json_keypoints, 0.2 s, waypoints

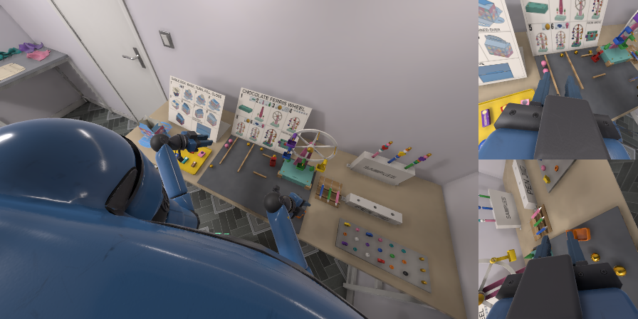R 409 -138 107, 43 -62 -66, -74 18 -65, 34. L 483 393 218, 76 -38 -53, -45 -89 0, 33. Base. Camera 93 31 823, 49 24 -84, 44 -90 0
{"right": {"points": [357.4, -63.7, 186.6, 428.7, -142.6, 124.7, 388.4, -132.9, 89.7]}, "left": {"points": [392.2, 438.8, 281.0, 471.2, 369.4, 217.6, 494.9, 416.4, 217.4]}, "base": [0.0, 0.0, 0.000]}

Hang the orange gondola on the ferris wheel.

{"right": {"points": [356.0, -63.2, 183.6, 427.0, -142.3, 121.7, 386.7, -132.5, 86.7]}, "base": [0.1, 0.0, 0.000]}
